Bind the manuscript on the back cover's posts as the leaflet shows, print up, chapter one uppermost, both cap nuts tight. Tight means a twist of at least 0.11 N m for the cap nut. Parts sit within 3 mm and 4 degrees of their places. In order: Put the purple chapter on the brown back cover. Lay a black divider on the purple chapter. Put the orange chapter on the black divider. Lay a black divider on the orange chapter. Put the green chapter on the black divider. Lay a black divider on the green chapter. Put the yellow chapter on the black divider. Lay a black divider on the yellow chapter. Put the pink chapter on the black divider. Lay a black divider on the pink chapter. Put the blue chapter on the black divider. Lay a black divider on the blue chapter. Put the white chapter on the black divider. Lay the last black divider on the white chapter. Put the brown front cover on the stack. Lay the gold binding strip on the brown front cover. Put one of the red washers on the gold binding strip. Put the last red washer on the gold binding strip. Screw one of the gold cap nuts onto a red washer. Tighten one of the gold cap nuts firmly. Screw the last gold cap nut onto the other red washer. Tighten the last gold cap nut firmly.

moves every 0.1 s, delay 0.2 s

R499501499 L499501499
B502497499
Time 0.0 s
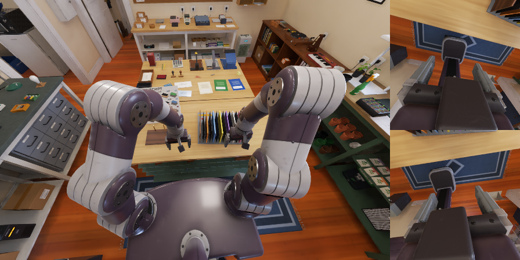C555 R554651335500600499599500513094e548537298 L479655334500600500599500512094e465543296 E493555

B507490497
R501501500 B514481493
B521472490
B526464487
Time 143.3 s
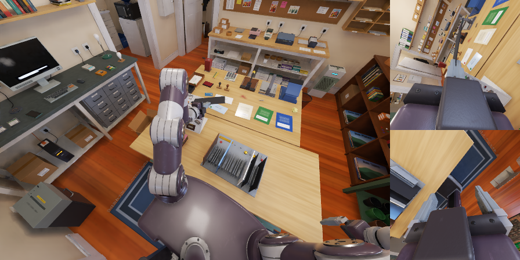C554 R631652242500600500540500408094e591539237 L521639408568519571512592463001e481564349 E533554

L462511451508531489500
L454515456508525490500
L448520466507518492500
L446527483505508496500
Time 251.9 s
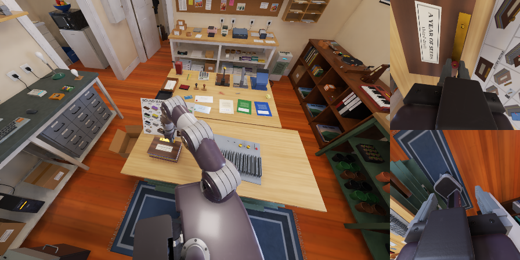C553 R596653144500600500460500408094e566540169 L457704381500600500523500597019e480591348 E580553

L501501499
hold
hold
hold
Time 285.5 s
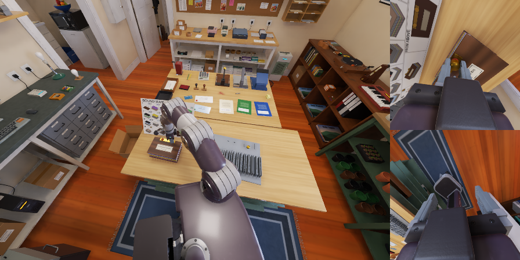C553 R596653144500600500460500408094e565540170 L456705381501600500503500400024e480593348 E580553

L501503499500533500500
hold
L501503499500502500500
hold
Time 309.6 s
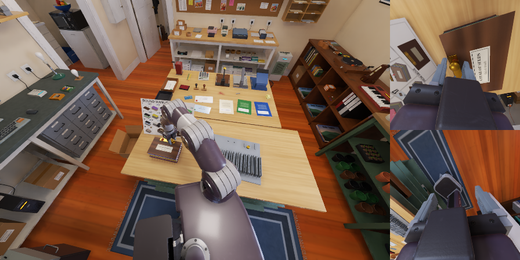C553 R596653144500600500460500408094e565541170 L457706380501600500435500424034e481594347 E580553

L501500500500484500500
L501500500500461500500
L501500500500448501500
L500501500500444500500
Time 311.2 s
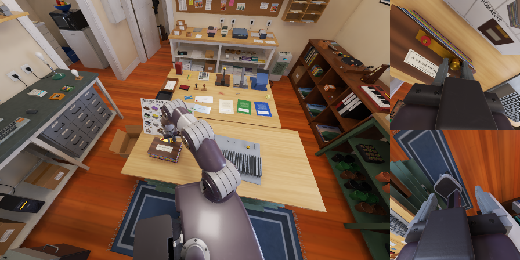C553 R596653144500600500460500408094e565541170 L457706380500600500596500529033e481594347 E580553

L501501499500443500500
L501501499500444500500
L501500500500444500500
L501500500501443500500
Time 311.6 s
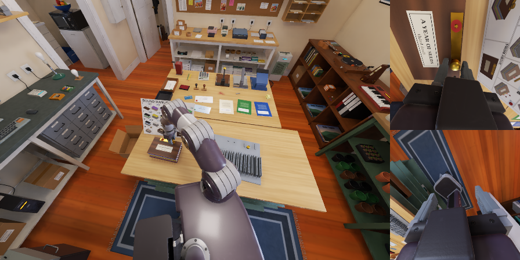C553 R596653144500600500460500408094e565541170 L457706380500600500529500596033e481594347 E580553

L501501500501458500500
L500501499500482500500
hold
hold
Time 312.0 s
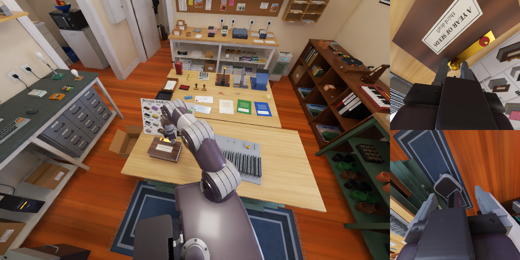C553 R596653144500600500460500408094e565541170 L457706380500600500454500589033e481594347 E580553

L501500500500501500467
hold
hold
hold
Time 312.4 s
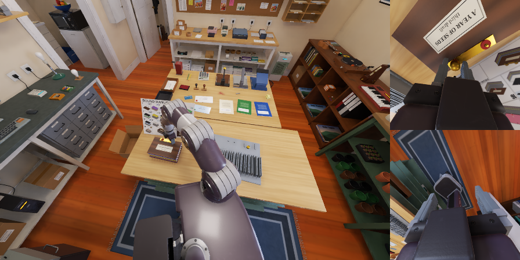C553 R596653144500600500460500408094e565541170 L457706380500600500451500587028e481594347 E580553

hold
L501501499500513500500
L501501499500534500500
L501501499500547500500
L501501499500551500500
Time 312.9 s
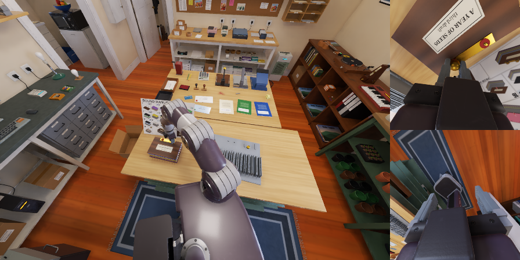C553 R596653144500600500460500408094e565541170 L457706380500600500458500591024e481594347 E580553

L501501499500552500500
Re498499502 L501501499501551500500e499494502
L501501499501551500500
L501501499500551500500
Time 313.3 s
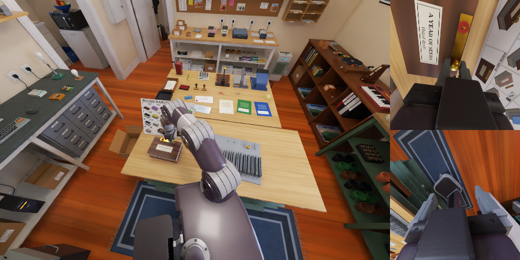C553 R596653144500600500460500408094e565541170 L457706380500600500531500595024e481594347 E580553

L501501499500551500500
L501501499500551500500
L501501499500551500500
L501501499500551500500
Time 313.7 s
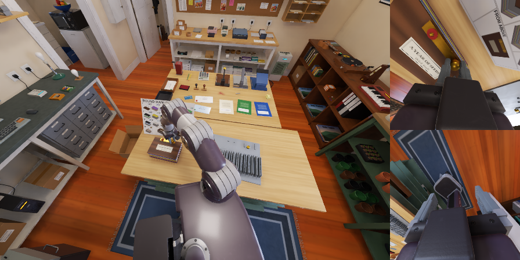C553 R596654144500600500460500408094e565541170 L457706380500600500589500545024e481594347 E580553

L500501499500547500500
L500501499500542500500
L500501499501538500500
L500501500501537500500
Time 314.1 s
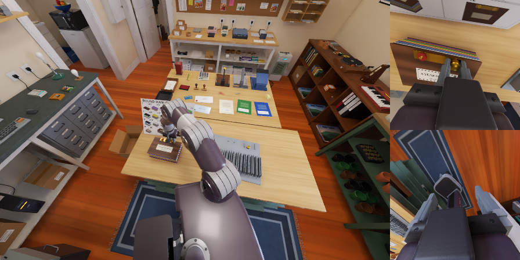C553 R596654144500600500460500408094e565541170 L457706380500600500596500472024e481594347 E580553

L501501500500537501500
L501501500500537501500
L501501499500528500500
L500500499500513500500
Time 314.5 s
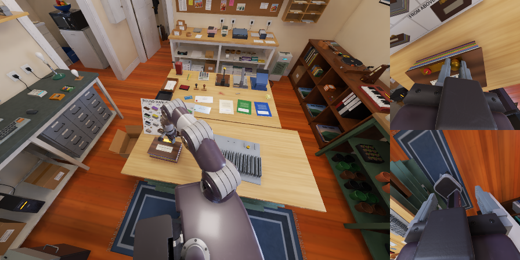C553 R596654144500600500460500408094e565541170 L457706380500600500566500425024e481594348 E580553

hold
hold
L501500499500501500515
L501500500500501500510
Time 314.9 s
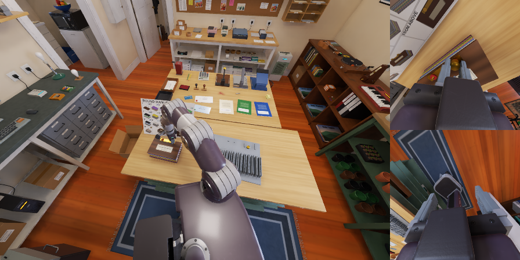C553 R596654144500600500460500408094e565541170 L457706380500600500546500411024e481594347 E580553

hold
hold
L501499499
L501490499
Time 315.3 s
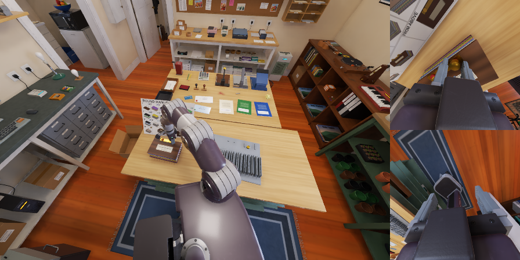C553 R596654144500600500460500408094e565541170 L457706380500600500545500411034e481594347 E580553

L503482499
L514480499500499500500
L528482499500496500503
L545486498500489500500
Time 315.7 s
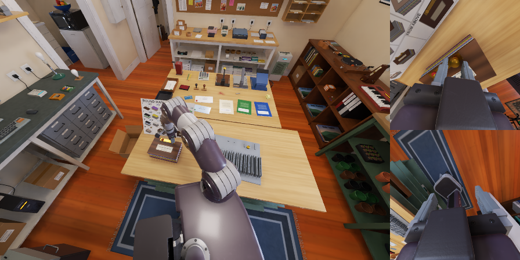C553 R596654144500600500460500408094e565541170 L457702380500600500545500411034e481590347 E580553

L558491498500482500500
L562495498500475500500
L563498498500471499500
L562500498499470499500
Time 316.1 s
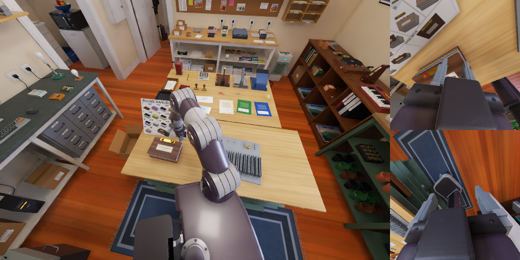C553 R596654144500600500460500408094e565541170 L475695380499600501559501419037e492580348 E580553

L563502497499469499500
L563503497500469499500
L563503498500469498500
L563503498500469498500
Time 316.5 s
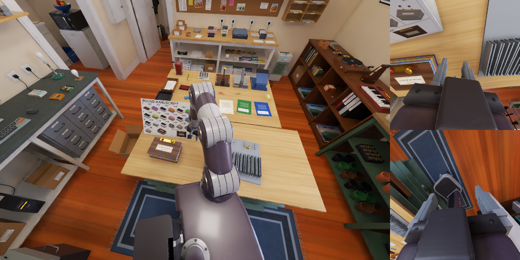C553 R596654144500600500460500408094e565541170 L502695380499600500588501453037e510576351 E580553

L563504497500469499500
L563506497500469499500
L563506498500469499500
L562506499500469499500
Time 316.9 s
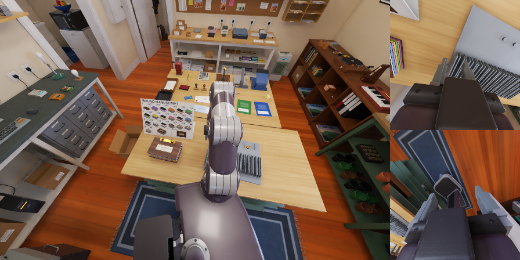C553 R596654144500600500460500408094e565541170 L529696380499600500600501498037e529576352 E580553

L562508498500469498500
L562509498500469498500
L562509498500469499500
L562510498500470499500
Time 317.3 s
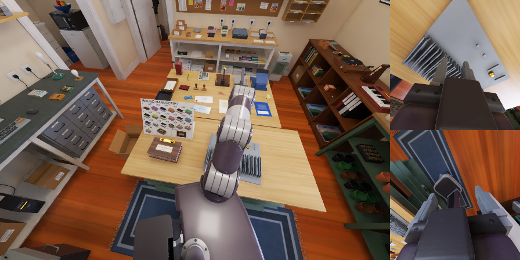C553 R596654144500600500460500408094e565541170 L557698379499600500590501544037e547580350 E580553

L562513498501470498500
L561516498501474498500
L557519498500481499500
L545521499500489499500
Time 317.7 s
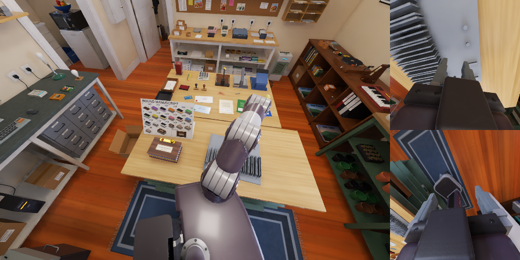C553 R596654144500600500460500408094e565541170 L584703379499600500561501579037e563589346 E580553

L532521499
L517517500
L506511500
L501506500
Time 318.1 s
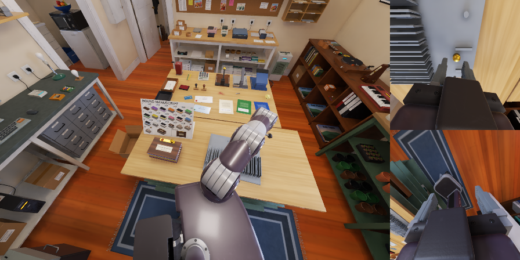C553 R596654144500600500460500408094e564541170 L603711379499600500545501589037e574604343 E580553

hold
hold
hold
hold
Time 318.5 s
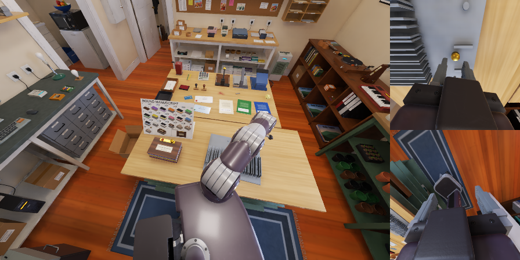C553 R596654144500600500460500409094e564541170 L605714379500600500545500589037e575608342 E580553

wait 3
L498500500
hold
hold
L499503499
L499513500
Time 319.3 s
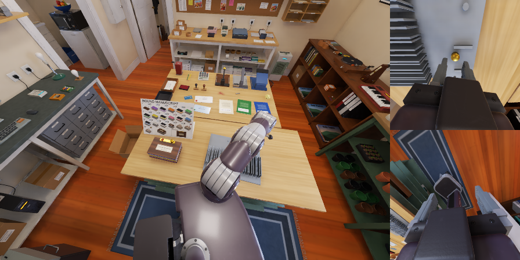C553 R596654144500600500460500408094e564541170 L605714379500600500545500589037e574607342 E580553

L498523501
L498523500
L499517500
L500510500
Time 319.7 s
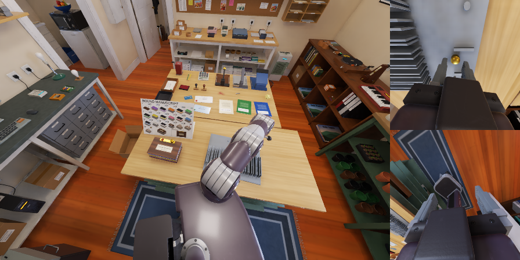C553 R596654144500600500460500408094e564541170 L605718379500600500545500589037e574613343 E580553

L500504500500500500463
hold
L499501499
hold
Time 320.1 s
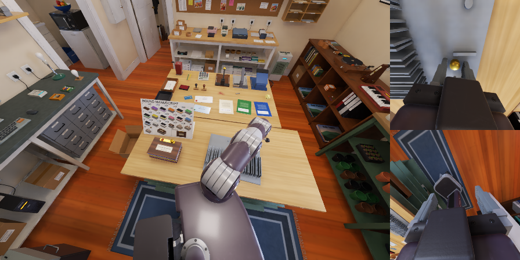C553 R596654144500600500460500408094e564541170 L605724379500600500545501589028e574618342 E580553

hold
hold
L500497500
L498491500
L489482499500499500500
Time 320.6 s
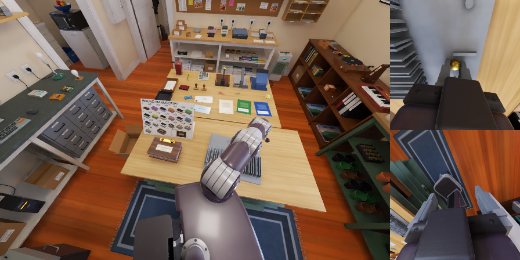C553 R596654144500600500460500408094e564541170 L605724379500600500545500589024e574618342 E580553

L477475498500497500500
L461474497500491500500
L446476496500484500500
L438480496499477501500
